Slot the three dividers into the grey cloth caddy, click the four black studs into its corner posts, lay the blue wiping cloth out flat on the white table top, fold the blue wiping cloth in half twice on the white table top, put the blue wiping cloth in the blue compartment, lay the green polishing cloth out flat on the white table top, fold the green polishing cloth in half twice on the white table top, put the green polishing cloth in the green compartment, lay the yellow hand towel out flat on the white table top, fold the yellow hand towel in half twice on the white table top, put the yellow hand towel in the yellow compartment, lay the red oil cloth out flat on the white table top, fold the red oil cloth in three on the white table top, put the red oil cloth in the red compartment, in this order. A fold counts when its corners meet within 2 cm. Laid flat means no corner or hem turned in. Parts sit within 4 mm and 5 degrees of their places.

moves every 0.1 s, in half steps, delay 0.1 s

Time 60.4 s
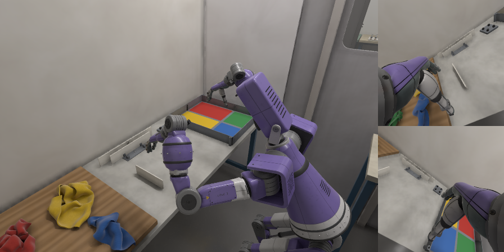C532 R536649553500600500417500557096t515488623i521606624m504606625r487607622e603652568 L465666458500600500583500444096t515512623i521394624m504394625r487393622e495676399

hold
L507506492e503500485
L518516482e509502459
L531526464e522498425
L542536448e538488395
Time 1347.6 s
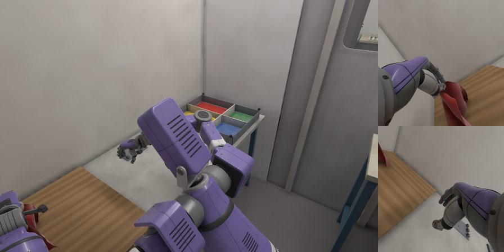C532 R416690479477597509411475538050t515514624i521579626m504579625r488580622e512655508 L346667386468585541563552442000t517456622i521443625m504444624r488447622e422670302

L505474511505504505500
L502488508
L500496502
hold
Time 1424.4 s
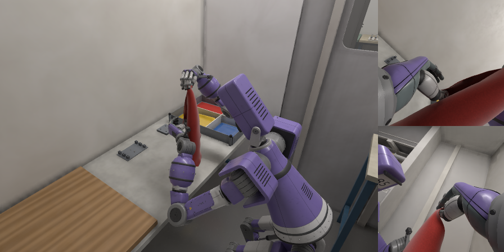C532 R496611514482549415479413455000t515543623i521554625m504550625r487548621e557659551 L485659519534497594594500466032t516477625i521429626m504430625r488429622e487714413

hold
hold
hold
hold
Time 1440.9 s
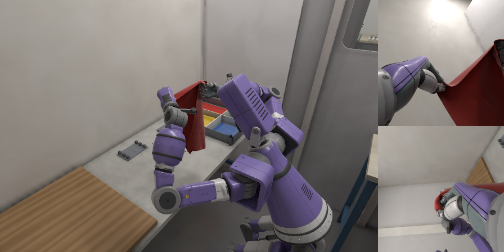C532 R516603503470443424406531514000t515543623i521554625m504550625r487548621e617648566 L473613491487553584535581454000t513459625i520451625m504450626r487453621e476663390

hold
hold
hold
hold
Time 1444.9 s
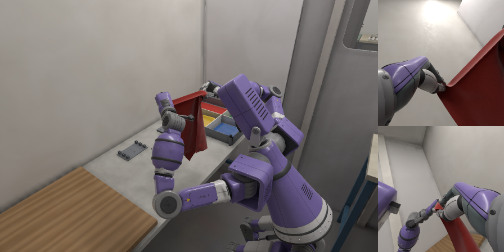C532 R516614498452516414428437528000t515543623i521554625m504550625r487548621e618646566 L469619491478554581526584451000t513459625i520451625m504450626r487453621e477666387

hold
hold
hold
hold
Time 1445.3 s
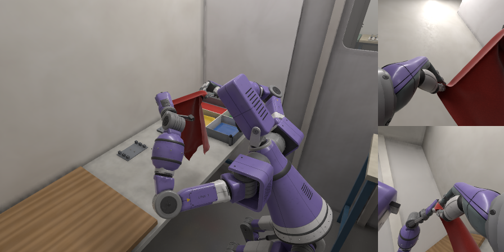C532 R516614498452516413428437528000t515543623i521554625m504550625r487548621e618646566 L469619491478554581526584451000t513459625i520451625m504450626r487453621e477666387

hold
hold
hold
hold
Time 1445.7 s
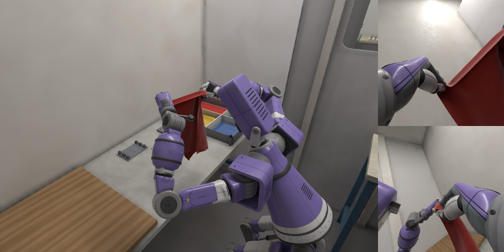C532 R516614498452516413428437528000t515543623i521554625m504550625r487548621e618646566 L469619491478554581526584451000t513459625i520451625m504450626r487453621e477666387

hold
hold
hold
hold
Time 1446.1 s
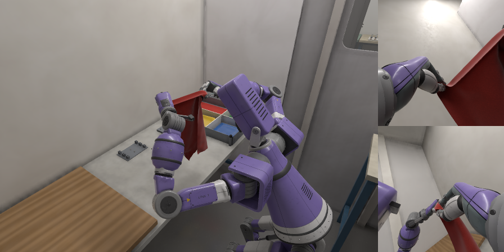C532 R516614498452516413428437528000t515543623i521554625m504550625r487548621e618646566 L469619491478554581526584451000t513459625i520451625m504450626r487453621e477666387

hold
hold
hold
hold
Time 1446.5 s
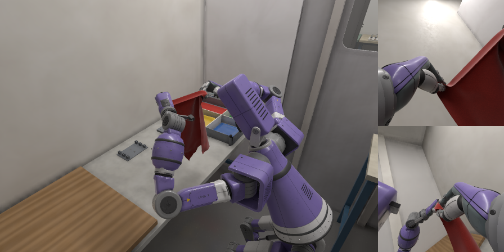C532 R516614498452516414428437528000t515543623i521554625m504550625r487548621e618646566 L469619491478554581526584451000t513459625i520451625m504450626r487453621e477666387

hold
hold
hold
hold
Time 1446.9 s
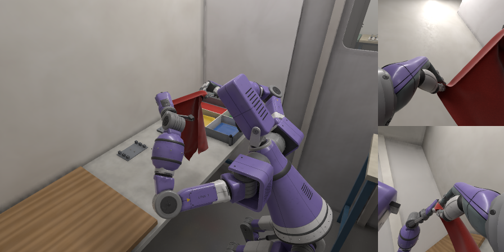C532 R516614498452516414428437528000t515543623i521554625m504550625r487548621e618646566 L469619491478554581526584451000t513459625i520451625m504450626r487453621e477666387

hold
hold
hold
hold
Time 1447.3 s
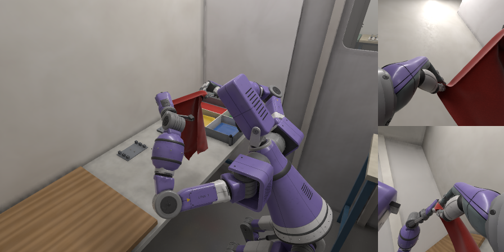C532 R516614498452516414428437528000t515543623i521554625m504550625r487548621e618646566 L469619491478554581526584451000t513459625i520451625m504450626r487453621e477666387

hold
hold
hold
hold
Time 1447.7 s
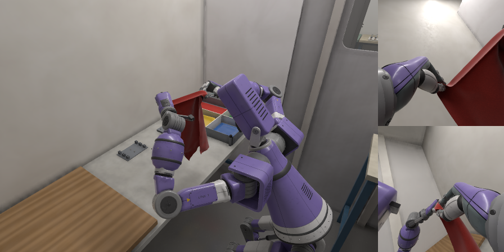C532 R516614498452516413428437528000t515543623i521554625m504550625r487548621e618646566 L469619491478554581526584451000t513459625i520451625m504450626r487453621e477666387

hold
hold
hold
hold
